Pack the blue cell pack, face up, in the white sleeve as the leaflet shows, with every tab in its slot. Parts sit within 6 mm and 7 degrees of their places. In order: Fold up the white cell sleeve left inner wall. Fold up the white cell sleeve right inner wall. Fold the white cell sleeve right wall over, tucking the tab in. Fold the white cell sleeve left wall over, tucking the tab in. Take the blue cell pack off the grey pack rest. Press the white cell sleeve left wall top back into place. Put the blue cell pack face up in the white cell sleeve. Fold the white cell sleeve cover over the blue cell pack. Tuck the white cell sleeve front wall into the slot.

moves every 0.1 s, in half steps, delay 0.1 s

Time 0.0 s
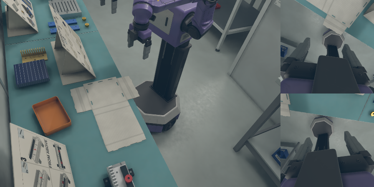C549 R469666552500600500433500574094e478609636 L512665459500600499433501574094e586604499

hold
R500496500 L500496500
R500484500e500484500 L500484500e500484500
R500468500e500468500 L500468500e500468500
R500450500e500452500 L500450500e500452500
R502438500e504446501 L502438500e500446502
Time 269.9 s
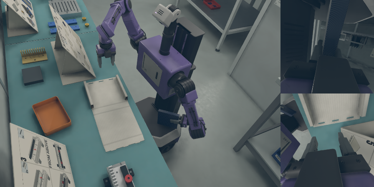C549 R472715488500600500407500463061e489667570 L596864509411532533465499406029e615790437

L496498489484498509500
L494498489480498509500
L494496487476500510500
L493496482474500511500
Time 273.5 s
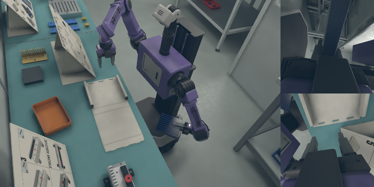C549 R472715488500600500407500463061e489668570 L593852486403501524499400500028e617785431

hold
hold
L498492500
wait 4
L500494502
L500492502
Re500492502 L500488502e496492497
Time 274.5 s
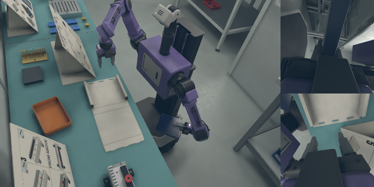C549 R472715488500600500407500463061e489668570 L593851486403501524499400500028e617784430

R500502502e497488504 L500484500e494488497
Re495484503 L498480500e496484499
Re495484503 L498478502e498482500
Re495480503 L500476502e500478500
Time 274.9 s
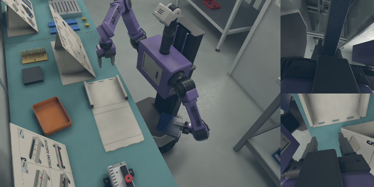C549 R472715488500600500407500463061e489666570 L593850486403501524499400500028e616783430

Re493478503 L500472502e500476500
Re493476503 L500470500e500472500
Re493474503 L500466500e500468498
Re491470503 L500462500e500466498
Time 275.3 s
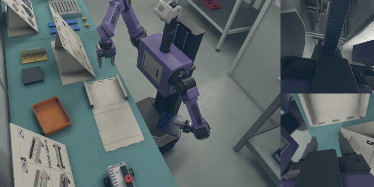C549 R472715488500600500407500463061e487662571 L593845486403501524499400500028e616778430

Re491468503 L500460502e500462498
Re491464503 L500458502e498460500
Re490462500 L498456502e498458500
Re490460500 L500452500e498456500
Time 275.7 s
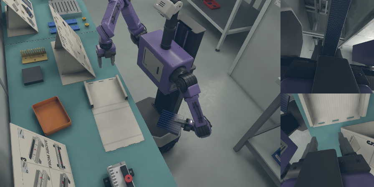C549 R472715488500600500407500463061e486658571 L593839486403501524499400500028e617773430

Re488460500 L500450500e500452498
Re488458498 L500448500e500452498
Re488458498 L500446502e500450498
Re489458496 L500444502e498448498
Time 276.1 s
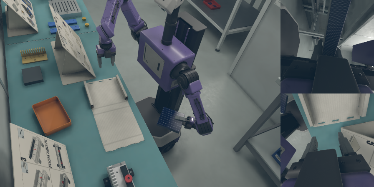C549 R472715488500600500407500463061e485651571 L593832486403501524499400500028e616766430

Re489458496 L500442502e501448496
Re489458494 L500442500e499446494
Re489458494 L498440500e499446494
Re489458492 L498440500e499446494
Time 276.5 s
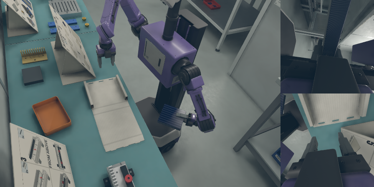C549 R472715488500600500407500464061e482642569 L593821486403501524499400500028e616755430

Re487458492 L500444502e501448496
Re487458492 L500446502e500450498
Re488458490 L500446500e500448498
Re488458488 L500446500e500448498
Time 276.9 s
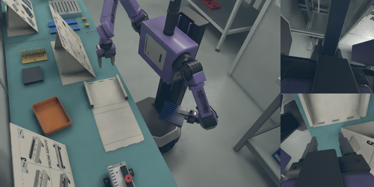C549 R472715488500600500407500463061e481637568 L593814486403501524499400500028e616748429

Re488458488 L500446500e500448498
Re488460488 L500448502e500450500
Re488460486 L500448502e498450500
Re488460486 L500446502e498448498
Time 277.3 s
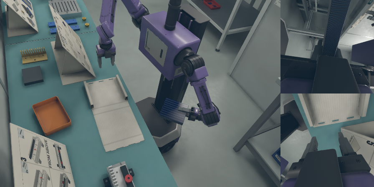C549 R472715488500600500407500463061e478628566 L593804486403501524499400500028e617738429

Re489460484 L500444500e498448498
Re489460484 L498444500e498448498
Re489460482 L498446500e500448498
Re489462482 L498446502e500450500
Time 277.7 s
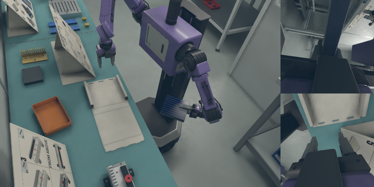C549 R472715488500600500407500463061e477621563 L593795485403501524499400500028e616729429

Re489462482 L500446502e500448498
Re489464480 L500446502e500448498
Re489464480 L500448502e500450500
Re489464480 L500446500e498450498
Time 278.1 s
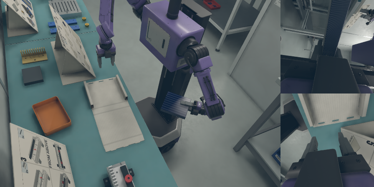C549 R472715488500600500407500463061e475615559 L593787486403501524499400500028e617721429

Re490466478 L500446500e498450498
Re490466478 L500446502e498450498
Re490466478 L500448502e500450500
Re490466476 L500448502e500450500
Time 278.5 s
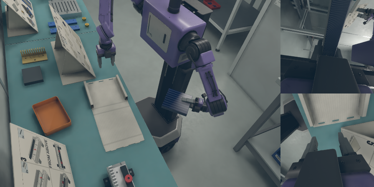C549 R472715488500600500407500463061e473609555 L593779486403501524499400500028e616712429

Re490468476 L500450502e500450502
Re492468476 L498452502e500452502
Re492470476 L498454502e500454502
Re492470476 L500456502e499456504
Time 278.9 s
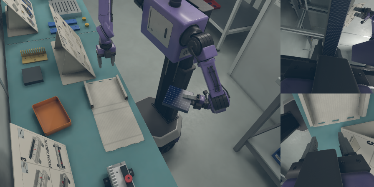C549 R472715488500600500407500463061e472605552 L593772486403501524499400500028e617706430

Re494474479 L500458502e500458502
Re495476481 L500460500e498462502
Re495480483 L500464500e498466500
Re496482487 L500468500e498470498
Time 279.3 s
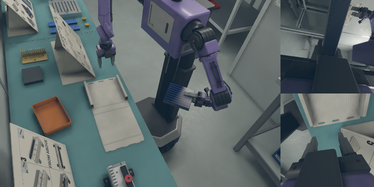C549 R472715488500600500407500463061e471601548 L593766486403501524499400500028e617700430

R500498500e496486487 L500470502e500474498
Re498488489 L498472502e500476498
Re497488491 L498476502e500478498
R500498502 L500480502e500484502
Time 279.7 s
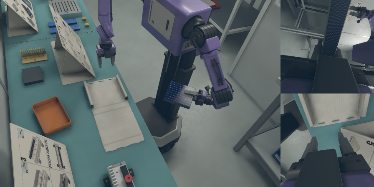C549 R472715488500600500407500463061e470599546 L593762486403501524499400500028e616695430

L500484502e500488502
L500486502e496492501
Le498494500
hold
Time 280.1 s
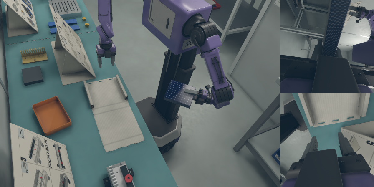C549 R472715488500600500407500463061e470597544 L593760486403501524499400500028e616693431

hold
L500492500
L498484498
L497476493499502504500
L494470491499504504500
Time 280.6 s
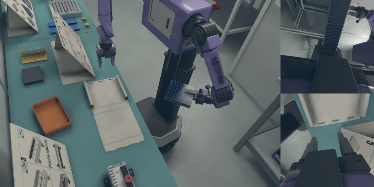C549 R472715488500600500407500463061e470597544 L593759485403501524499400500028e616693430

L492468488
L492464486501504506500
L491460484501506506500
L491458484
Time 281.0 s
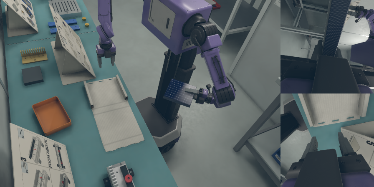C549 R472715488500600500407500463061e470597544 L592754483403501526499400500028e615688424

L489456482499506504500
L487454481499506504500
L485454479499506504500
L484452479501506506500
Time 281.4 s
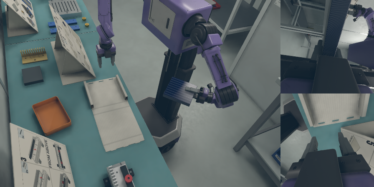C549 R472715488500600500407500463061e470597544 L591749480405501530499400500028e615682419

L484450477501506506500
L482448476501506506500
L478448474501506504500
L476448473501508504500
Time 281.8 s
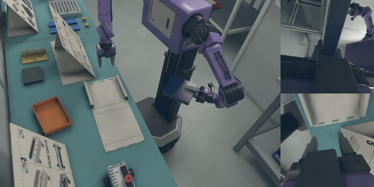C549 R472715488500600500407500463061e470597544 L588741476406501534499400500028e616673414

L474448473499508504500
L472448473499508506500
L470448472499506506500
L468450472501506506500
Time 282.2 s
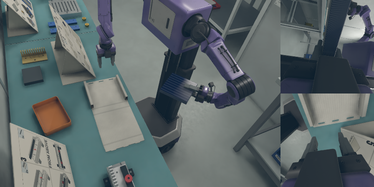C549 R472715488500600500407500463061e470597544 L583732471408501540499400500028e622656411

L467452472501506506500
L463454471501508506500
L461454471501510504500
L457452470501510504500
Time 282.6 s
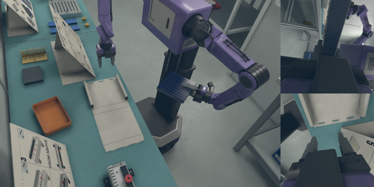C549 R472715488500600500407500463061e470597544 L578726467410501544499400500028e629646414

L455452469501510504500
L451452467501510506500
L447452466501510506500
Re500500498 L443454465501510506500e510474512
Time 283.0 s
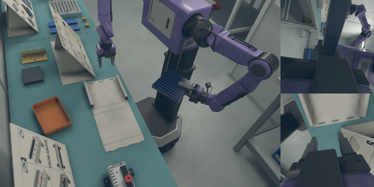C549 R472715488500600500407500463061e470597544 L571719461414501551499400500028e635637420

L439456465501510504500e505480507
Re499504504 L439458465501510504500e500488502
L437460466501510504500
L435462466501510506500
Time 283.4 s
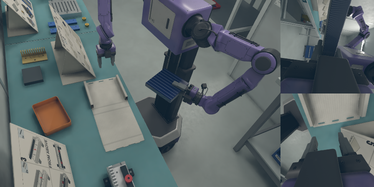C549 R472715488500600500407500463061e470598545 L561713455417502556499400501028e637633422

L433466468501512506500
L435472468501512504500
L434478470501512504500
L436484472501510504500
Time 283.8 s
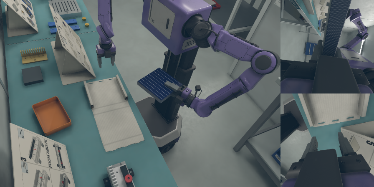C549 R472715488500600500407500463061e470598545 L549708449422501562499400501028e636635420

L434488474499510504500
L433492476498510502500
L431494479496512501500
L428496483496510501500
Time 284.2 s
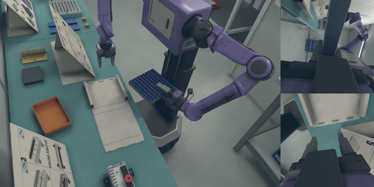C549 R472715488500600500407500463061e470598545 L537706443427503568498400503028e630641415

L425496487496510501500
L424494490496510501500
L424496494496512501500
L425496497496510501500
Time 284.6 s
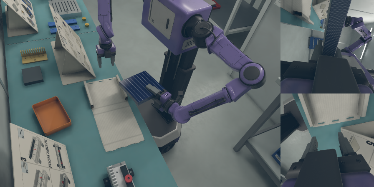C549 R472715488500600500407500463061e470598545 L525707441432507573497400506028e624646411

L427498501496510501500
L429496501496510501500
L430496504496510501500
L434496504496508499500
